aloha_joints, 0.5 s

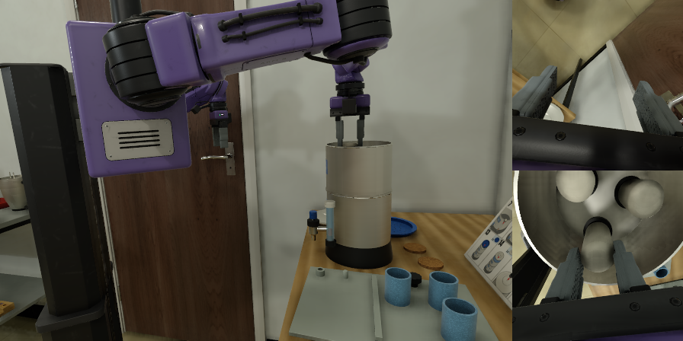R joints 99 25 85 82 63 109 -26, 551 -80 320, 0 0 -100, 74 -68 0, 39. L joints 149 111 46 136 -36 -145 89, 326 385 313, 0 0 -100, 0 100 0, 94. Torso joints 847. Base. Camera 47 -699 398, 35 92 -17, 93 -37 -6
[2.595, 1.933, 0.799, 2.366, -0.626, -2.531, 1.561, 1.00, 1.736, 0.440, 1.475, 1.435, 1.105, 1.908, -0.455, 0.41, 0.847, 0.000, 0.000, 0.000]

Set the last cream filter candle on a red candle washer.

[2.595, 1.933, 0.799, 2.366, -0.626, -2.532, 1.561, 1.00, 1.714, 0.442, 1.471, 1.440, 1.098, 1.884, -0.439, 0.37, 0.848, 0.000, 0.000, 0.000]
